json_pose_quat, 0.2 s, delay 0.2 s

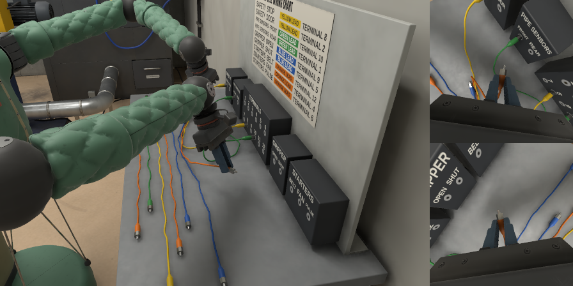R 810 -235 95, 34 -24 -91, -59 -81 0, 13. L 797 207 120, 29 32 -90, 74 -68 0, 13. Base. Camera 715 -967 600, 8 86 -51, 100 -9 0
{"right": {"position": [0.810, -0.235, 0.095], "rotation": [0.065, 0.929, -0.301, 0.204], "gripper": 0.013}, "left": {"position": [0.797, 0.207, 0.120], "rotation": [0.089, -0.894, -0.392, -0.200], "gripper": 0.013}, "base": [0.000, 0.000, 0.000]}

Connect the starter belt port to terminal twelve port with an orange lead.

{"right": {"position": [0.836, -0.259, 0.094], "rotation": [0.042, 0.956, -0.198, 0.212], "gripper": 0.000}, "left": {"position": [0.820, 0.107, 0.119], "rotation": [0.066, -0.932, -0.287, -0.212], "gripper": 0.000}}
